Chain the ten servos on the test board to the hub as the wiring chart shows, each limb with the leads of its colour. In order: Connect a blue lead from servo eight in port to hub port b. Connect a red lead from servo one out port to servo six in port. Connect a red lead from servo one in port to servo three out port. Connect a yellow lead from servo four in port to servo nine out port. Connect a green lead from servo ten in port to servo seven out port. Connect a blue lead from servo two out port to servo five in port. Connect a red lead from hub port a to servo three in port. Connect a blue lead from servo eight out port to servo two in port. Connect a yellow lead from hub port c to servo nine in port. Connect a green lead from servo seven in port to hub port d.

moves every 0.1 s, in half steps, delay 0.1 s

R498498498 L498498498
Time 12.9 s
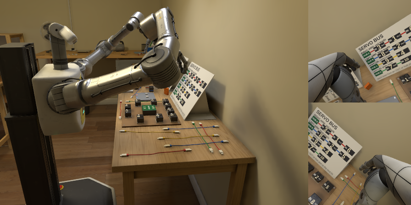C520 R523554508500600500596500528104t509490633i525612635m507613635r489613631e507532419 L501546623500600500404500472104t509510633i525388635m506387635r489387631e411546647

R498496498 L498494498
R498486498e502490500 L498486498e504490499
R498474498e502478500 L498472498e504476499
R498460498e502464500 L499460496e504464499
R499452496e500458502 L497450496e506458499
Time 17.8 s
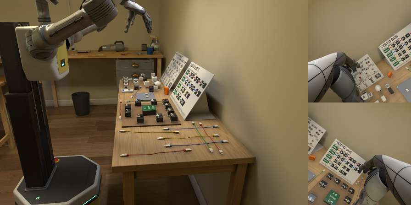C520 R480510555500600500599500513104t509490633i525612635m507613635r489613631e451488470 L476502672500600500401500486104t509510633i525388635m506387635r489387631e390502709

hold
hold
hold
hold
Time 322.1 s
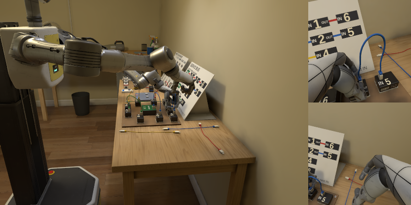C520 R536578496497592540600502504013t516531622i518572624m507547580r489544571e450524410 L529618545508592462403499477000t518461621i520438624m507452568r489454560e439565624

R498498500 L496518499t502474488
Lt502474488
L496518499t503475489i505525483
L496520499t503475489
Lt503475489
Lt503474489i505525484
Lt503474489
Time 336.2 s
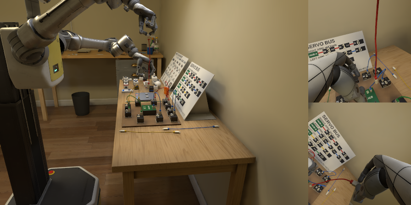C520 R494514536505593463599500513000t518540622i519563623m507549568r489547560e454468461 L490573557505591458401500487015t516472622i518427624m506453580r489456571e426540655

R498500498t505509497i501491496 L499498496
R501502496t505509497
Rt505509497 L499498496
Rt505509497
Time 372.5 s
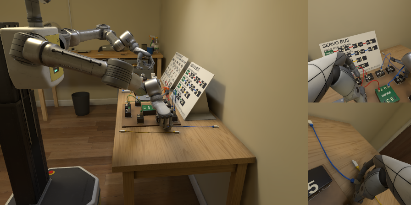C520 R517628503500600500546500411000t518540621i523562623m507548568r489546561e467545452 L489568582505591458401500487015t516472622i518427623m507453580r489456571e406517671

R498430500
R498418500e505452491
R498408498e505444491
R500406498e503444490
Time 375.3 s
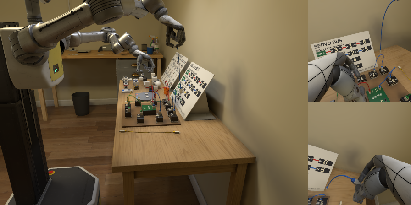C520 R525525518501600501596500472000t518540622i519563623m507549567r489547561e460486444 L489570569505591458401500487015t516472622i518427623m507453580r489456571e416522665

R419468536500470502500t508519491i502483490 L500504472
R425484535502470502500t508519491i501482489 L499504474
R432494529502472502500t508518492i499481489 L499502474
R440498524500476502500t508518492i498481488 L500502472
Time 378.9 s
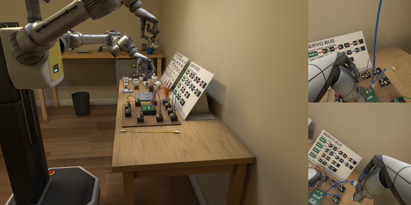C520 R495519532500600500599500512000t518541621i519564624m507549567r489547561e457482440 L490573556505591458401500487015t516472622i518427623m507453580r489456571e426527657

Rt510517492
Rt510517492i504481488
Rt510517492
Rt510517493
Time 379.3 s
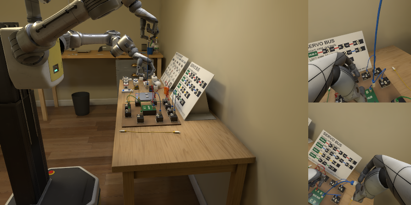C520 R495519532500600500599500512000t518541621i519564624m507549567r489547561e457482440 L490573556505591458401500487015t516472622i518427623m507453580r489456571e426527657

Rt510517493
Rt510517493i503480487
Rt510516492
Rt510517492
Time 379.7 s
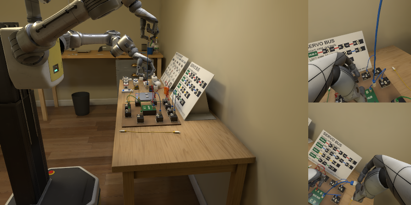C520 R495519532500600500599500512000t518541622i520564624m507549567r489547561e457482440 L490573556505591458401500487015t516472622i518427623m507453580r489456571e426527657

Rt510517492
Rt510517492 L498502498
Rt510517492 L499508494502500500500e509500491
Rt510517492 L502518488502502500500e514506486
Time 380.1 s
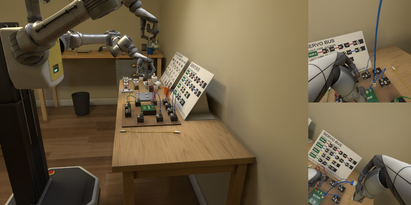C520 R495519532500600500599500512000t518541621i520564624m507549567r489547561e457482440 L490574556505591458401499487015t516472622i518427623m507453580r489456571e427527656

Rt510516492 L504530482502502500500
Rt510516492 L507540479502504502500
Rt510516493 L507538475
Rt510516493 L506532471502502500500
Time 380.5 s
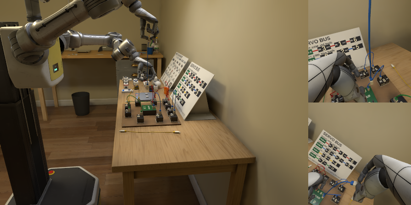C520 R495519532500600500599500512000t518541621i520564624m507549567r489547561e457482440 L492581552503591459401498489015t516472622i518427623m507453580r489456571e430531652

Rt510516493 L504524470
Rt510516493 L502514472
Rt510516493 L499506480
Rt510516493 L498502488
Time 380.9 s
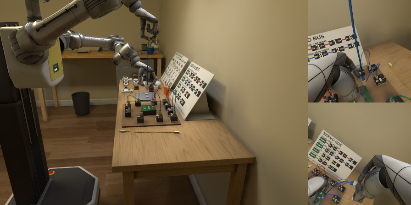C520 R495519532500600500599500512000t518541622i520564624m507549567r489547561e457481440 L493584547503592460401498490015t516472622i518427623m507453580r489456571e433535649

Rt510516493 L499500494500502500500
Rt510517492 L498498498
Rt510517492
Rt510517492
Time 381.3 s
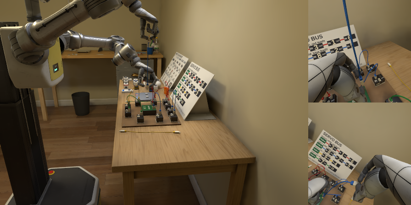C520 R495519532500600500599500512000t518541622i520564624m507549567r489547561e457481440 L493585546502592460400498490015t516472622i518427623m507453580r489456571e434535647

Rt510517492
Rt510517492
Rt510517493 L498498498
Rt510516493 L501498496498498500500t500499500i500501500
Rt510517493 Lt501496500i500504500
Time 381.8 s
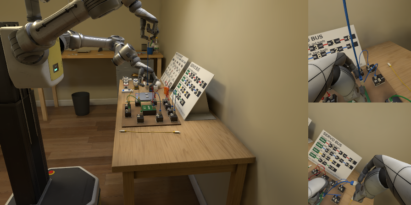C520 R495519532500600500599500512000t518541622i520563624m507549567r489547561e457482440 L493585546502592460400498490015t516472622i518427623m507453580r489456571e434535647

Rt510517492 Li500505500
Rt510517492 Lt500496500i500505500
Rt510518491 Lt501496500i501505500
Rt510518491 Li501505500
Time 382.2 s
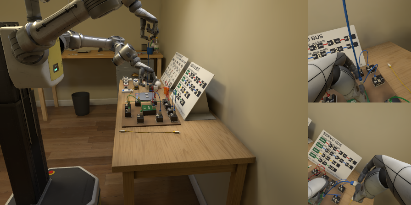C520 R495519532500600500599500512000t518540622i520563623m507549567r489547561e457482440 L493585546503591459401498490008t517467622i518432624m507453580r489456571e434536647

Rt510518491 Lt501496500i501505500
Rt510518491 Lt500496500i500505500
Rt510518491i503481488 Li500505500
Rt510518491 Lt500493498i501508496m500500499r500500499
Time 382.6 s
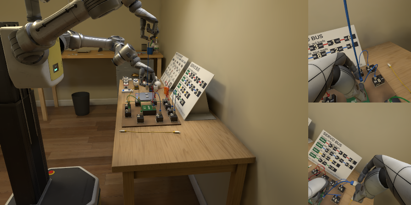C520 R495519532500600500599500512000t518540622i520563623m507549567r489547561e457482440 L493585546503591459401498490002t517463622i519437625m507453580r489456571e434536647

Rt510518491 Lt502483493i504517489m500500496r500500497
Rt510518491 Lt503474488i506524483
Rt510518491 Lt502475488i505523485m500500497r500500497
Rt510518491 Lt503474488i505523485m500500497r500500497
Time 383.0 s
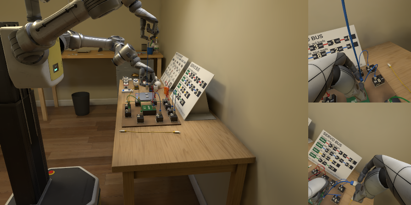C520 R495519532500600500599500512000t518540622i520563623m507549567r489547561e457482440 L493585546503591459401498490000t518462622i519440622m507453576r489456568e434536647

Rt510518491 Lt503474488m500500497r500500497
Rt510518491 Lt503474488m500500497r500499497
Rt510518491 Lt503474488m500500497r500499497
Rt510518491 L498496500t503474488m500500497r500499497
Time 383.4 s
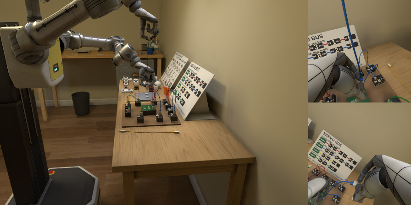C520 R495519532500600500599500512000t518540622i520563623m507549567r489547561e457482440 L493585546503591459401498490000t518462622i519439623m507453573r489456564e434536647

R499502496504500501500t510518491 L497490506t503474488m500500497r500499497
R499508492506500501500t510518491 L496478514502500498500t503474488m500499497
R498518482510500501500t510518491 L494460529504500499500t503474487r500499499e489456519
R499526474514498502500t510518491 L492442543506498499500t503474487r500499499
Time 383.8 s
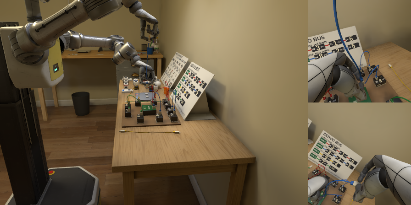C520 R496520531499600503599500512000t518540622i520563623m507549567r489547561e457483438 L493582548503592460401499490000t518462622i519439623m507452569r489454561e433534648

R500536466518498502500t510518491 L491424555508498501500t503474487
R502540466522500503500t510518491 L491412557508498501500t503474487
R500554470526500503500t510518491 L492408549512498500500t503474487
R499566478528500504500t510518491 L493406535516498500500t503474487
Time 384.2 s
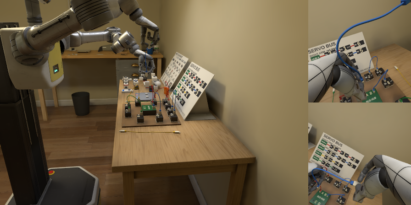C520 R496528525498599516599500513000t518540622i520563623m507549567r489547561e455491427 L491567559504593464401500488000t518462622i519439623m507452568r489454560e428521655

R500582488530500504500t510518491 L496402512522500503500t503474487e505410480
R498596500534500504500t510518491 L499400494526500505500t503474487e520404458
R497604510536500505500t510518491 L501400480528500504500t503474487e528408443
R496606518536500505500t510518491 L501404474528500504500t503474487i505523485
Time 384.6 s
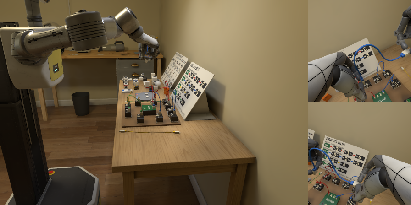C520 R496546525495593537599500513000t518540622i520563623m507549567r489547561e452506416 L491548562503598479401500487000t518462622i519439623m507452568r489454560e427503653

R494602531536500505500t510518491 L502412472526500503500t503474487
R490596543536500505500t510517492i503483490 L500424472522500503500t503474487i505523486
R490582549532500502500t509516492i502484490e501612510 L499440474518500502500t503474487
R492564547526500501500t508513494i503487493 L499454480514500502500t503474487
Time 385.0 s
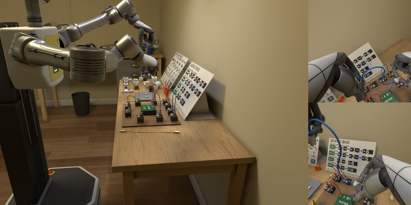C520 R495566532492581558599501513000t518540622i519563623m507549567r489547561e452529413 L492531557501600495401500487000t518462622i519440623m507452568r489454560e431489641

R493542535518500500500t503505498i501495498 L500470488t503474486
R495526522510500501500t500499500i500501500 L499482494504500501500t503473486
R497510510 L498490498t503473486
Rt500499500i500502500 Lt503473486
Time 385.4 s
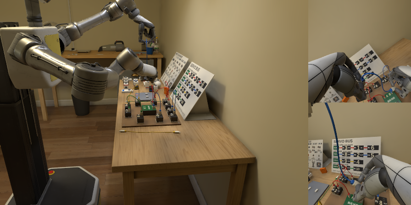C520 R494574538491574566599500514000t518540622i519564623m507549567r489547561e452544415 L492526554500600500401500487000t518462622i519440623m507452568r489454560e433483635

Rt499496500i499503500m500499503r500499503 Lt503473486
Rt499493500i499506500m500499506r500498506 Lt503473486
Rm500500506r500497507 Lt503473486
Ri500502501m500500507r500499506 Lt503473486
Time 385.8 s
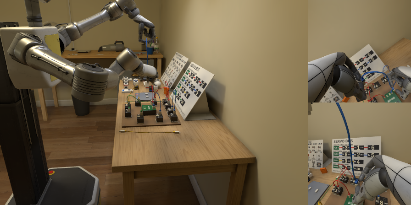C520 R494574538491574566599500514007t517535622i518568623m507548572r489545565e452544415 L492526554500600500401500487000t518462622i519440623m507452568r489454560e433483635

R498498502m499500506r500499504 Lt503473486
Rt500498500i500501500m499499505r500500503 Lt503473486i505522486
R498496498496500499500t499496500i499503500m500500502 Lt503473486
R497494492492500499500t500499500i500501500m500500501 Lt503473486
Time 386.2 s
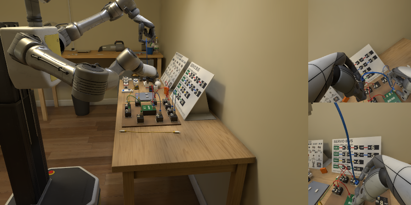C520 R494574539491574566599500514011t517532622i518570624m506547579r489543571e452544415 L492526554500600500401500487000t518462622i519440623m507452568r489454560e433483635

R494492483482500498500t499497500i499503500m500500501 Lt503473486
R493490479474500497500 Lt503473486
R493486477471500494500 Lt503473486
R495488475470500496500 Lt503473486
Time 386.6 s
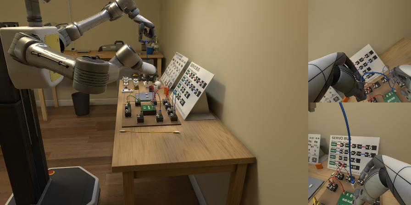C520 R494572535492583556599500513016t516528622i517574624m507547580r489544571e453538415 L492526554500600500401500487000t518462622i519440623m507452568r489454560e433483635

R496492481476500497500 Lt503473486
R495492489482500498500 Lt503473486
R497496496 Lt503473485
Lt503473485
